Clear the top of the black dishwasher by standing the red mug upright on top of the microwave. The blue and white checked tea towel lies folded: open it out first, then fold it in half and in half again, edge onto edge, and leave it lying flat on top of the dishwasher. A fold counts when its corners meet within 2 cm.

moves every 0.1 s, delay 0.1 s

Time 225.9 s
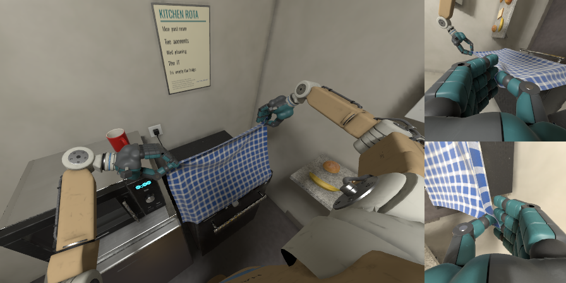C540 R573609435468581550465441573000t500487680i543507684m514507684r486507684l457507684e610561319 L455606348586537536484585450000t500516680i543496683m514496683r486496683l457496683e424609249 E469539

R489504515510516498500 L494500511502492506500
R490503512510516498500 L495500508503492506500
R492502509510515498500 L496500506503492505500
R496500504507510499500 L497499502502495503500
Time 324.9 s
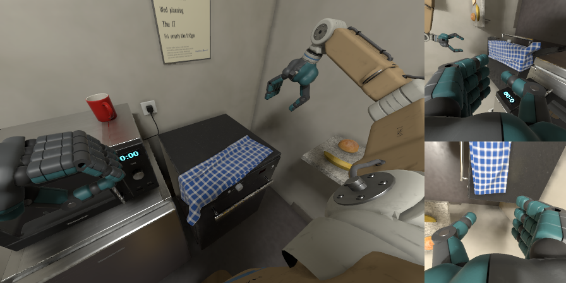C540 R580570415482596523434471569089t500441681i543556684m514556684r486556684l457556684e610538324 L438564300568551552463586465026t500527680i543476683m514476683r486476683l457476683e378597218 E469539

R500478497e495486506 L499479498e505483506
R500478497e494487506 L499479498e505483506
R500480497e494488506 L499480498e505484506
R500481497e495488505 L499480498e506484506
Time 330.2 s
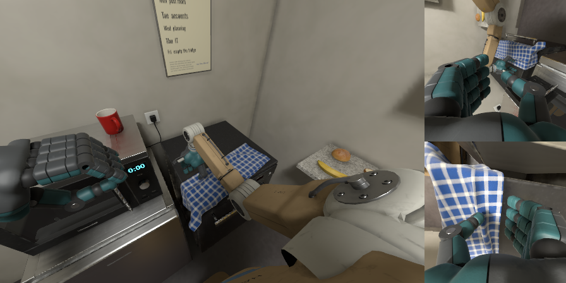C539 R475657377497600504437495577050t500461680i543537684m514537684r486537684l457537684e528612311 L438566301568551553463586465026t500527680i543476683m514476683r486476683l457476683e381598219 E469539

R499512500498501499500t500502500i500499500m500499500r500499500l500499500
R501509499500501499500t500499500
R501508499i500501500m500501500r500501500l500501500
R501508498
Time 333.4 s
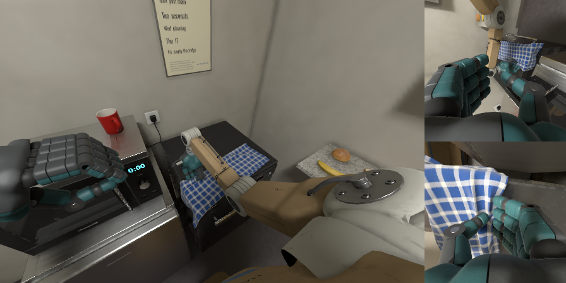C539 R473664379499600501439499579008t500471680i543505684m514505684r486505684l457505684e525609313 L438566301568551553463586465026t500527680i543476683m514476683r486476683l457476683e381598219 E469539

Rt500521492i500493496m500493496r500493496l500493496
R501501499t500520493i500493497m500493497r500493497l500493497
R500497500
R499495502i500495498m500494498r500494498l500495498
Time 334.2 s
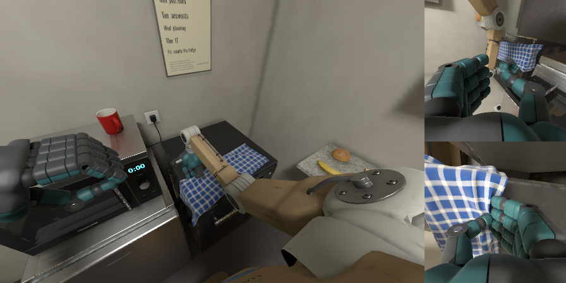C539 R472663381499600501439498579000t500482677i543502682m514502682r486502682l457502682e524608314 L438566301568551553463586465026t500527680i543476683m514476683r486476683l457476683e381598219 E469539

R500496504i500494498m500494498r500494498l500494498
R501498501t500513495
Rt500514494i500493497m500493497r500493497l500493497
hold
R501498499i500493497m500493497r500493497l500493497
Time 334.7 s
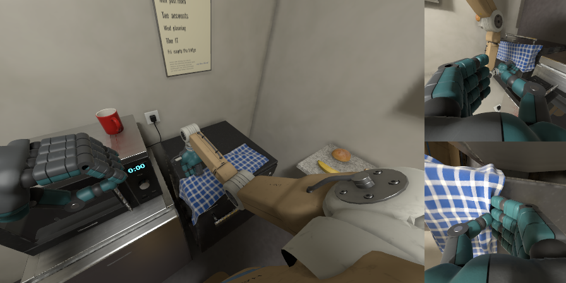C539 R471662383499600501439498579000t500482677i543502682m514502682r486502682l457502682e524606316 L438566300568551553463586465026t500527680i543476683m514476683r486476683l457476683e381598219 E469539

hold
hold
hold
hold
hold
hold
hold
hold
hold
hold
hold
hold
hold
hold
hold
hold
hold
hold
hold
hold
Rm500493497
hold
Rr500493497
Ri500493497
hold
Rl500493497
Rt500515494
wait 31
R499498505500501500500
R497498511500502500500
R496498514500503500500
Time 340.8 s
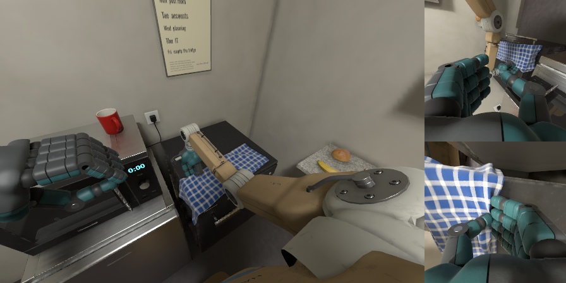C539 R471662384499600501439498580000t500482677i543501682m514501682r486501682l457501682e523605317 L438566300568551553463586465026t500527680i543476683m514476683r486476683l457476683e381598219 E469539

R496499514
R496498513501502500500
R495498513501503501500
R496501512
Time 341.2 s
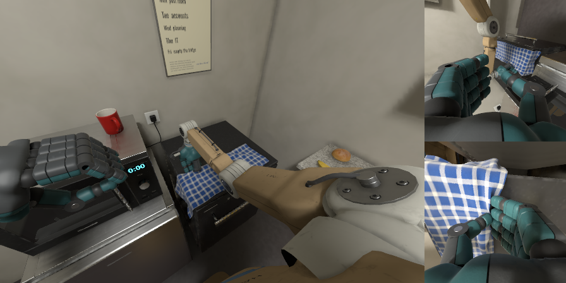C540 R469662390500600501442499582000t500482677i543501682m514501682r486501682l457501682e520599322 L438566300568551553463586465026t500527680i543476683m514476683r486476683l457476683e381598218 E469539

R497503511500502500500
R497504509
R498503508501501501500
R500501504
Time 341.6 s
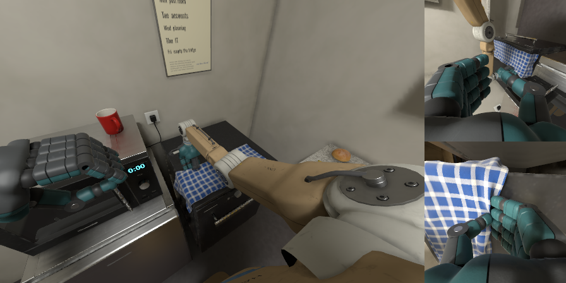C540 R466664395500600500444499583000t500482677i543501682m514501682r486501682l457501682e516592327 L438566300568551553463586465026t500527680i543476683m514476683r486476683l457476683e381598218 E469539

hold
R501498498501500500500
hold
hold
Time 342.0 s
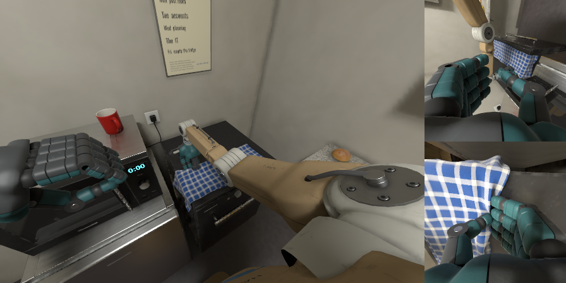C540 R466665397499600501445498583000t500482677i543501682m514501682r486501682l457501682e515591327 L438566300568551553463586465026t500527680i543476683m514476683r486476683l457476683e381598218 E469539

hold
hold
R502498497
hold
hold
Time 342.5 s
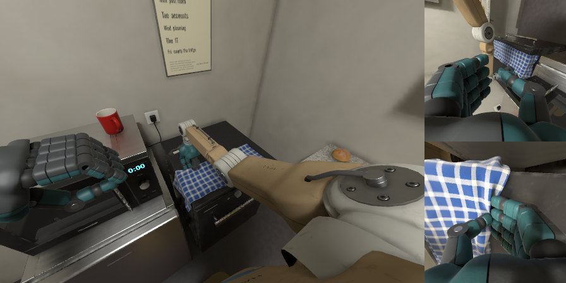C540 R466665396499600501445498583000t500482677i543501682m514501682r486501682l457501682e515592327 L438566300568551552463586465026t500527680i543476683m514476683r486476683l457476683e381598218 E469539

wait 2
R501497499t500514495i500495497m500495497r500495497l500495497
R501496500t500508498i500502499m500502499r500502499l500502499
R500496501t500497502i500513500m500513500r500513500l500513500
R500496501t500499503i500513501m500513501r500513501l500513501
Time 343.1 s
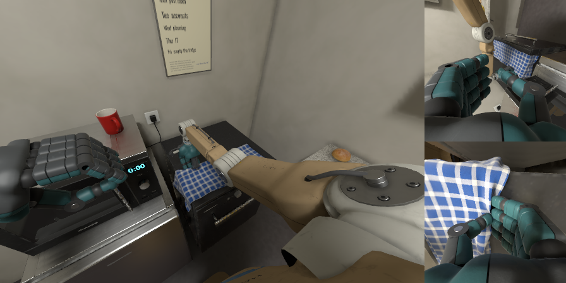C540 R466664397499600501445498583000t500483677i543504682m514504682r486504682l457504682e515591327 L438566300568551553463586465026t500527680i543476683m514476683r486476683l457476683e381598218 E469539

R500495501t500492503i500515501m500517501r500517501l500515501
R500494500t500496502i500507501m500508501r500508501l500507501
R500494500t500492501i500509500m500509500r500509500l500509500
R501493499t500497500i500503500m500503500r500503500l500503500
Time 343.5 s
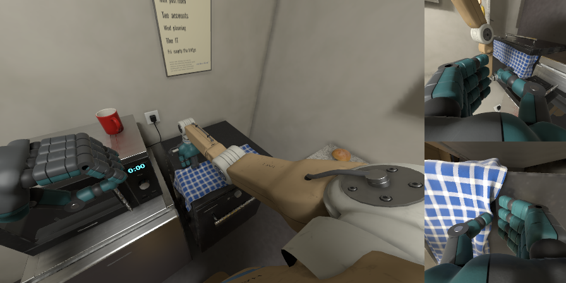C540 R465663398499600502445498583014t500478680i543519683m514519683r486519683l457519683e514589328 L438566300568551553463586465026t500527680i543476683m514476683r486476683l457476683e381598218 E469539

R502486499501501501500t500492500i500507500m500507500r500507500l500507500
R503479498502501501500t500488500i500511500m500511500r500511500l500511500
R505473498503501502500t500486500i500514500m500514500r500514500l500514500
R507470498504503503500
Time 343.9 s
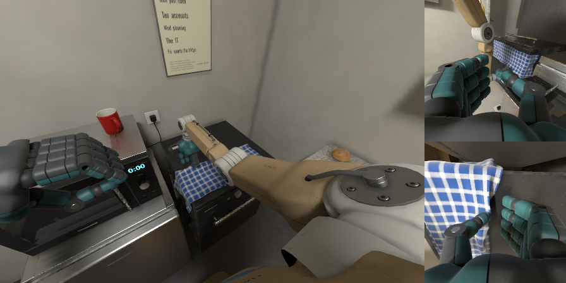C540 R466657398498600504446496584033t500470680i543528683m514528683r486528683l457528683e516591328 L438566300568551552463586465026t500527680i543476683m514476683r486476683l457476683e381598218 E469539

R514471499503509503500t500493500
R520474501502514503500
R527476504502517503500
R534477506502519503500
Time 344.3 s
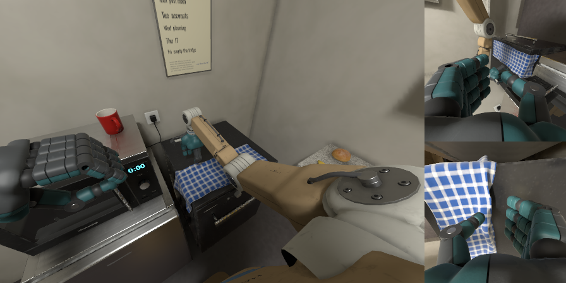C540 R472645399494599510459489591049t500462680i543536683m514536683r486536683l457536683e524596327 L438566300568551552463586465026t500527680i543476683m514476683r486476683l457476683e381598218 E469539

R542479508502519503500
R546481509502519503500
R548484509502519503500
R549485510503518503500
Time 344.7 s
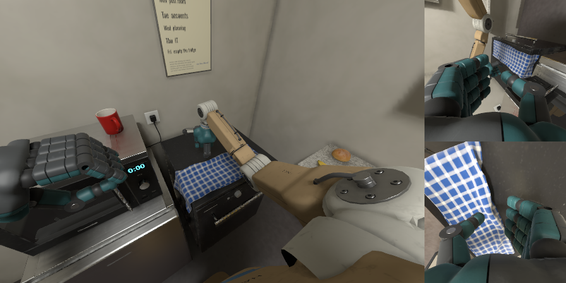C540 R489637403493598516487483598049t500461680i543536683m514536683r486536683l457536683e538599328 L438566300568551552463586465026t500527680i543476683m514476683r486476683l457476683e381598218 E469539

R548489510502518503500
R546491510502518503500
R544493509501518502500
R543494509500518502500
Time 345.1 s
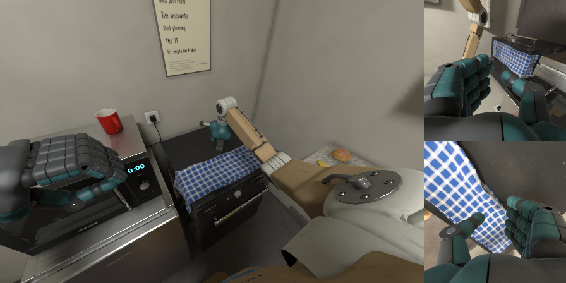C540 R509633408493597521514480597049t500461680i543536683m514536683r486536683l457536683e556597329 L438566300568551552463586465026t500527680i543476683m514476683r486476683l457476683e381598218 E469539

R544495510499519502500
R545495511499519502500
R545495511500519502500
R545495511500518502500
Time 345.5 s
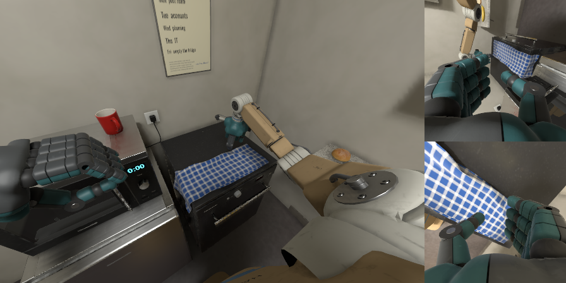C540 R528632413496598521541482589049t500461680i543536683m514536683r486536683l457536683e570592330 L438566301568551552463586465026t500527680i543476683m514476683r486476683l457476683e381598218 E469539

R546496511499518501500
R546496512499518501500
R545496512500518502500
R544496511500518502500
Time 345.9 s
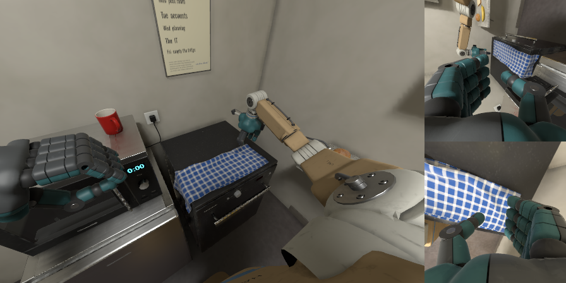C540 R547631419499598520565485575049t500461680i543536683m514536683r486536683l457536683e580585331 L438566300568551552463586465026t500527680i543476683m514476683r486476683l457476683e380598218 E469539

R539496510500516501500
R532497508500513501500
R525497506501510500500
R518497503501507500500
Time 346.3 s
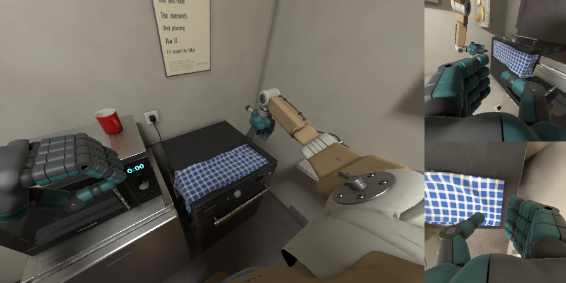C540 R563631424500598519580488559049t500461680i543536683m514536683r486536683l457536683e586579332 L437566300568551552463586465026t500527680i543476683m514476683r486476683l457476683e380598218 E469539

R510497501501504500500
hold
hold
R499498498
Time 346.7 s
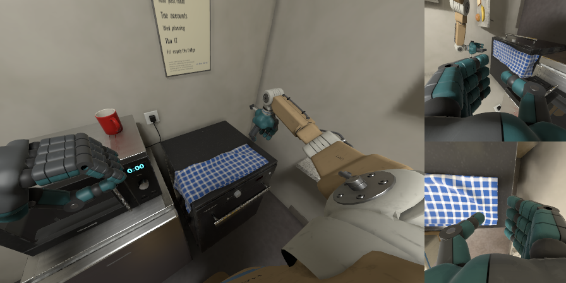C540 R567631425501598520583488555049t500461680i543536683m514536683r486536683l457536683e587577332 L437566300568551552463586465026t500527680i543476683m514476683r486476683l457476683e380598218 E469539

hold
hold
R499497498
R498497498
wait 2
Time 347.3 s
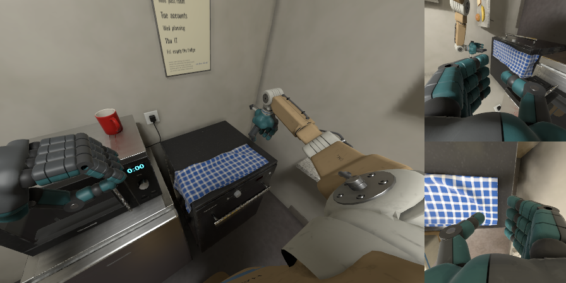C540 R566631425501598520583488555049t500461680i543536683m514536683r486536683l457536683e587577332 L437566300568551552463586465026t500527680i543476683m514476683r486476683l457476683e380598218 E469539

hold
R500500498 L500501498
R500506498e492508504 L500507498e504510507
R500514498e493517504 L499515498e503518507
R500522498e493523504 L499522498e503524505
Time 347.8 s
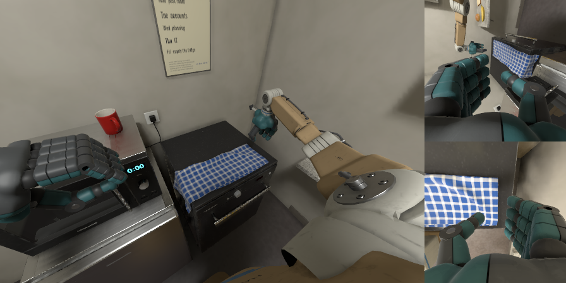C540 R566631425501598520583488555049t500461680i543536683m514536683r486536683l457536683e587578332 L438566300568551552462586465026t500527680i543476683m514476683r486476683l457476683e380598218 E469539

R500524498500500500500e493524503 L499525499e506527504
R500523498e493523503 L499523498e505526504
R500521498e493522503 L499521497e504524505
R500517498e494521504 L499519497e503522506
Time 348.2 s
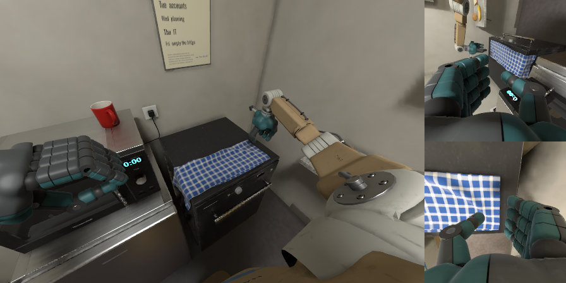C540 R566633425501598519583488555049t500461680i543536683m514536683r486536683l457536683e587578331 L438567300568551552463586465026t500527680i543476683m514476683r486476683l457476683e381599217 E469539

R500517497e495521504 L499519498e502522506
R500514498e495520504 L499515498e499519508
R500507498e495514504 L499508498e498512509
hold
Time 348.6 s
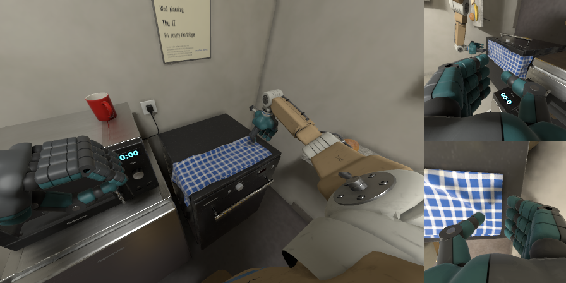C540 R567632424501598519583488555049t500461680i543536683m514536683r486536683l457536683e587578331 L438567300568551552463586465026t500527680i543476683m514476683r486476683l457476683e380599217 E469539

hold
L500498497
hold
hold
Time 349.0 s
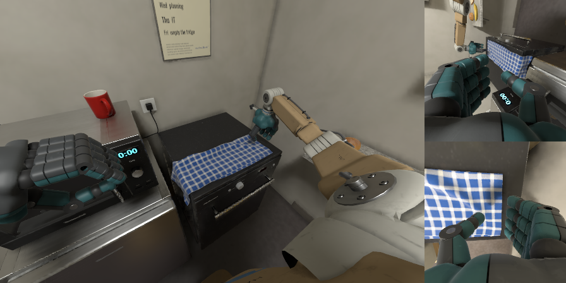C540 R567630424501598520583488555049t500461680i543536683m514536683r486536683l457536683e588577331 L438565300568551552462586465026t500527680i543476683m514476683r486476683l457476683e379597217 E469539

R500505502498500500500 L499499499
R501514506494501500500
R501519506491501500500
R500518504491500500500
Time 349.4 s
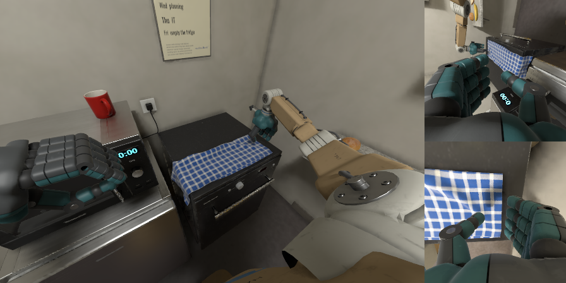C540 R567634426501599515583490555049t500461680i543536683m514536683r486536683l457536683e582577334 L438565300568551553463586465026t500527680i543476683m514476683r486476683l457476683e379598218 E469539

R500515501494500499500
R500511498498500499500
R500509496
R501508496t500501500
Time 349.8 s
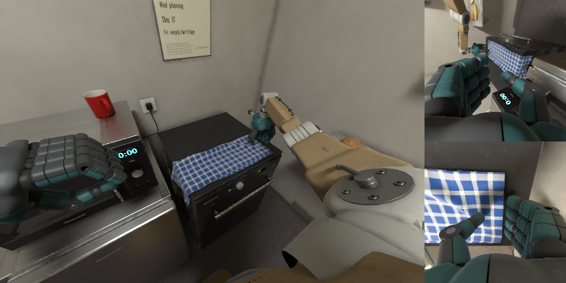C540 R567641427501600505583496555049t500461680i543536683m514536683r486536683l457536683e572574340 L438565300568551552463586465026t500527680i543476683m514476683r486476683l457476683e380597217 E469539

R499506497500500500500
Rt500504500i500498500m500498500r500498500l500498500
R498504496t500502500i500497500m500497500r500497500l500497500
R497504496t500504500i500495500m500495500r500495500l500495500
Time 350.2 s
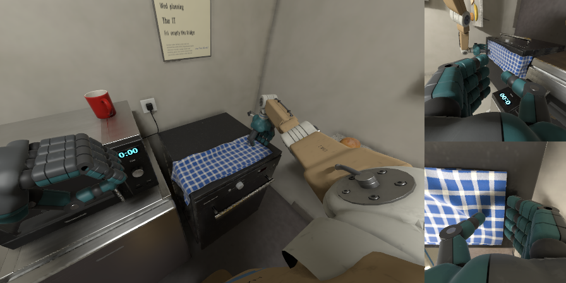C539 R567643428500600505583497556047t500463680i543536683m514536683r486536683l457536683e571574341 L438565300568551553463586465026t500527680i543476683m514476683r486476683l457476683e380598218 E469539

R497504495t500504501i500495500m500495500r500495500l500495500
R497503495i500495500m500495500r500495500l500495500
R497503495t500503501i500495500m500495500r500495500l500495500
Rt500503501i500495500m500495500r500495500l500495500
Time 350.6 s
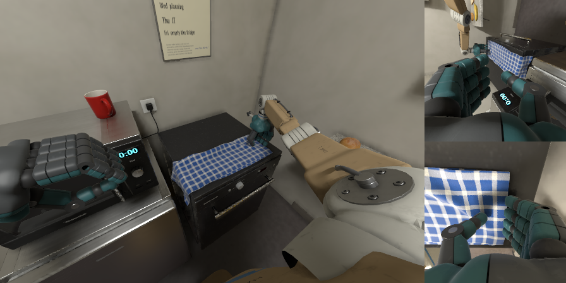C539 R566643427500600505583497556037t500468679i543531683m514531683r486531683l457531683e571575340 L438565300568551552463586465026t500527680i543476683m514476683r486476683l457476683e380598219 E469539

R498503496t500503501i500495500m500495500r500495500l500495500
R497503495t500503501i500495500m500495500r500495500l500495500
R497504495t500503501i500495500m500495500r500495500l500495500
R497503495t500503501i500495500m500495500r500495500l500495500
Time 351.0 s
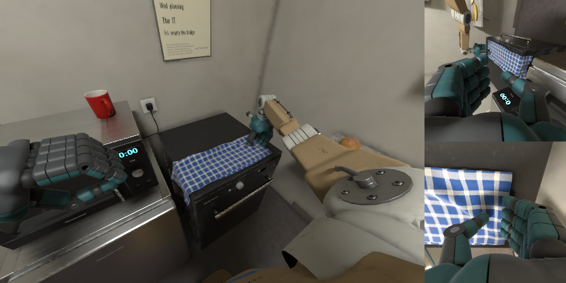C539 R565643426500600505583497556026t500472680i543525683m514525683r486525683l457525683e572576340 L438565300568551552463586465026t500527680i543476683m514476683r486476683l457476683e380598219 E469539

R497503495t500503501i500495500m500495500r500495500l500495500
R497503495t500503501i500495500m500495500r500495500l500495500
R497503495t500503501i500495500m500495500r500495500l500495500
R497503495t500503501i500495500m500495500r500495500l500495500
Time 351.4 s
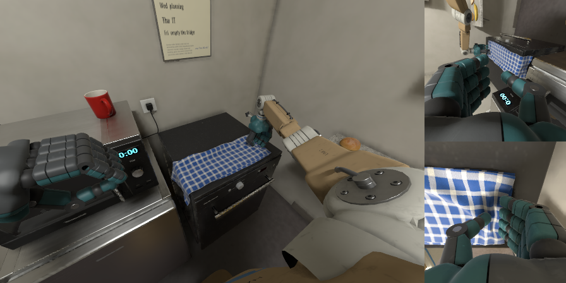C539 R564643425501600505583496556016t500477679i543519683m514519683r486519683l457519683e573577339 L438565300568551552463586465026t500527680i543476683m514476683r486476683l457476683e380598218 E469539

R497504495t500503501i500495500m500495500r500495500l500495500
R497504495t500503501i500495500m500495500r500495500l500495500
Rt500504501i500495500m500495500r500501500l500495500
Rt500503501i500495500m500495500l500495500
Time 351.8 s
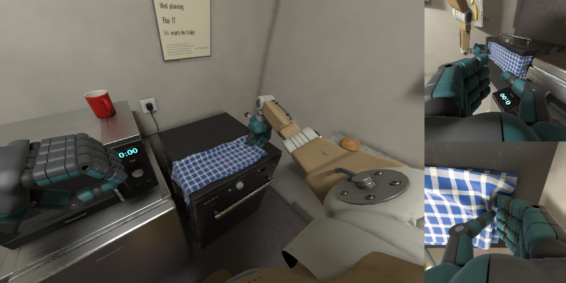C539 R563643425501600505583496556006t500482680i543514684m514514684r486514684l457514684e573578338 L438565300568551552463586465026t500527680i543476683m514476683r486476683l457476683e380598218 E469539

R500501497t500503501i500495500m500495500l500495500
R501497498t500504501i500495500m500495500l500495500
R503493499502500499500t500504500i500495500m500495500l500495500
R505487500504500498500t500505500i500495500m500495500l500495500
